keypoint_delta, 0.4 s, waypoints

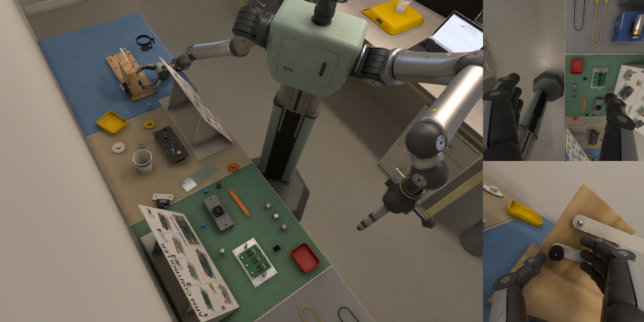R -399 1226 1227, -84 7 -53, -45 -64 62, 53, tips 0 -37 145, 23 34 147, 0 34 147, -23 34 147. L 465 833 370, 0 100 0, -88 0 -48, 126, tips 0 76 145, 23 -74 147, 0 -74 147, -23 -74 147. Base. Camera 2160, 7 84 53, 100 -8 0

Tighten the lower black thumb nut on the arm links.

R501502497494492509506509491t500507500i500492500m500492500r500492500 L500500500 B500500500
